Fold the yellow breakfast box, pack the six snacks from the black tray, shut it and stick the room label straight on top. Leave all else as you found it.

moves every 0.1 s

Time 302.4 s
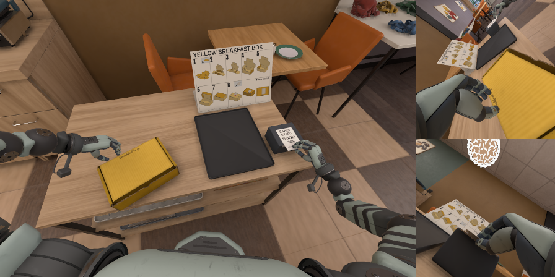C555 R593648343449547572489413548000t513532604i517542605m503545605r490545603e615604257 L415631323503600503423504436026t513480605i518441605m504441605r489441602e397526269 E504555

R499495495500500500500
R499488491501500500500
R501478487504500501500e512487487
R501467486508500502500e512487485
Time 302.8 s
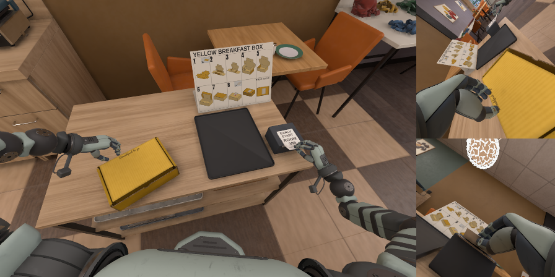C555 R592644340449544574490412546000t512533604i517542605m503543605r490542602e618600253 L415631323503600502423504436026t513480605i518441605m504441605r489441602e396526268 E504555

R491465487509499502500 L500499498
R478469489508498502500
R463480494505497501500
R452490498502496501500
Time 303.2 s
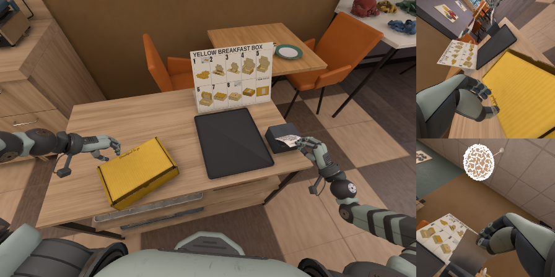C555 R583631336446535577491407536000t512533604i517542605m503543605r490542601e622594251 L415630323503600503423504436026t513480605i518441605m504441605r489441602e396526269 E504555

R448496499501495501500
R448497499501496500500
R449496498501496500500e493507512
R449497498500496500500e491509513
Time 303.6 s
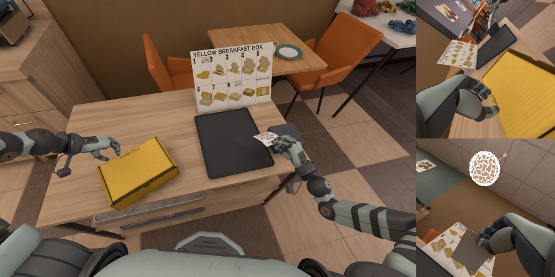C555 R561629336441534574490407534000t512533604i517542605m503543605r490542601e620595256 L415630323503600503423504436026t513480605i518441605m504441605r489441602e397526269 E504555

R449497498500496500500e488511516
R450497498501496500500
R451497497501496501500
R450497496501495501500
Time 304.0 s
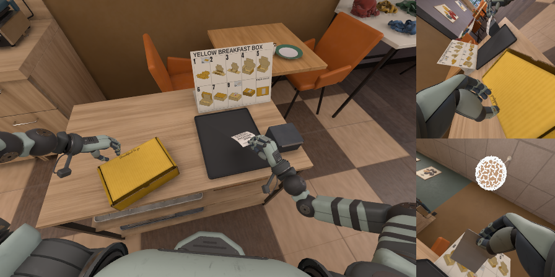C555 R538628335437533570488406533000t512533604i517542605m503543605r490542601e614600263 L415631323503600503423504436026t513480605i518441605m504441605r489441602e397526269 E504555

R450498494501495500500
R449499492500496500500
R449499491500496500500e475517517
R449499491501496500500e473518515
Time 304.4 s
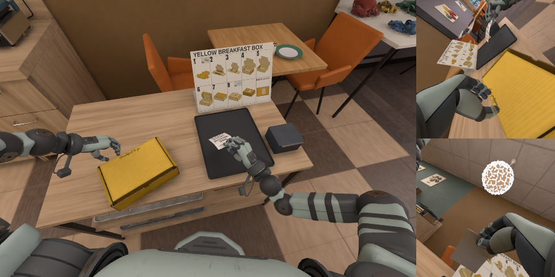C555 R516628332432532566486406531000t512533604i517542605m503543605r490542601e604607271 L415631323503600503423504436026t513480605i518441605m504441605r489441602e397526269 E504555

R449499491501496500500e469518516
R448499491501496500500i500493497m501499499e466516517
R449498490501496501500e463513518
R450498489500496501500e463512515
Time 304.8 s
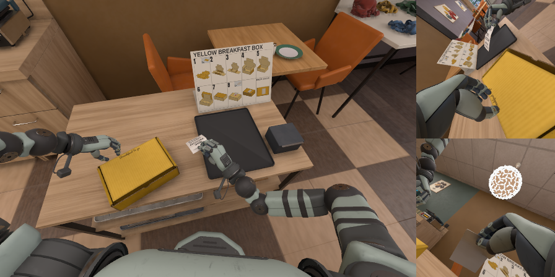C555 R493628329428531563485405529000t513533604i518541605m504544605r490542601e590614279 L415631323503600503423504436026t513480605i518441605m504441605r489441602e397526269 E504555

R452498488500496500500
R453500487501496500500t501505499i499495499m500498500r500501500
R453501487501496500500
R452501487501497500500
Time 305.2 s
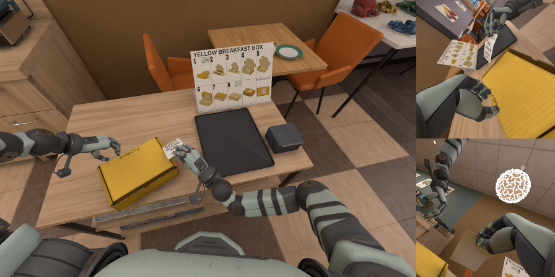C555 R471628323425530558483405527000t513533604i518541605m504544605r490542601e573619283 L415631323503600503423504436026t513480605i518441605m504441605r489441602e397526269 E504555

R452500487501497500500t501506498
R452500486500496500500e460509497
R452499485500496500500e459508494
R456498485501496501500e461506494
